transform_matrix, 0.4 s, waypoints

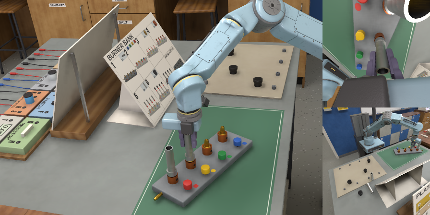R 561 338 110, 0 0 -100, 100 1 0, 21. Base. Camera 262 1320 860, 31 -80 -52, -95 -30 -11
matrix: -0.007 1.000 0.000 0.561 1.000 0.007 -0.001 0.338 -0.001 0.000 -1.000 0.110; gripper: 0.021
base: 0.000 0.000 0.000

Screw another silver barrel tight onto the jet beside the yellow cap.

matrix: 0.315 0.949 0.000 0.561 0.949 -0.315 -0.001 0.340 -0.001 0.000 -1.000 0.110; gripper: 0.012
